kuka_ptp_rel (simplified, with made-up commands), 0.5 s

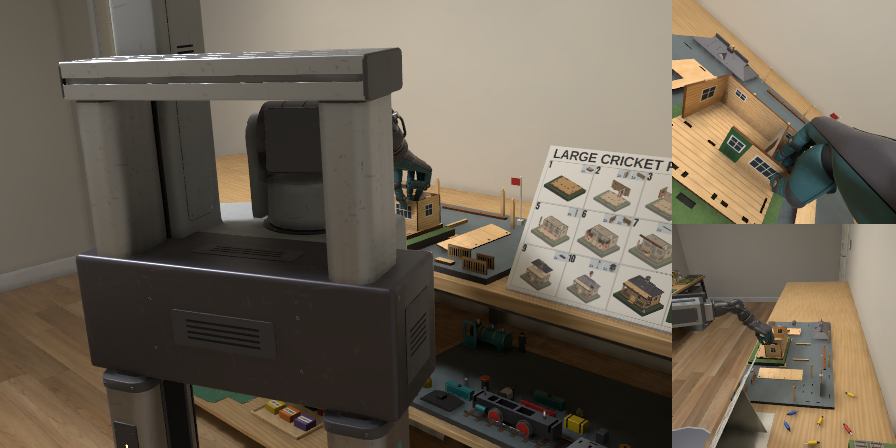R joints -10 84 15 -22 -52 40, 648 62 113, 2 1 -100, 94 -35 2, 15, tips 14 32 122, 24 62 123, 7 63 123, -8 29 72, -17 31 63. Torso joints 715. Base. Camera -973 -523 550, 87 41 -27, 42 -91 -5

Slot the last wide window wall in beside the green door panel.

PTP_REL {A1 0.67, A2 2.24, A3 1.3, A4 1.06, A5 -1.83, A6 -1.84}
GRIP(15.8)
SET_ring({ring_x -0.8, ring_y 0.7, ring_z 1.4})
SET_little({little_x -0.2, little_y 0.6, little_z 6.0})
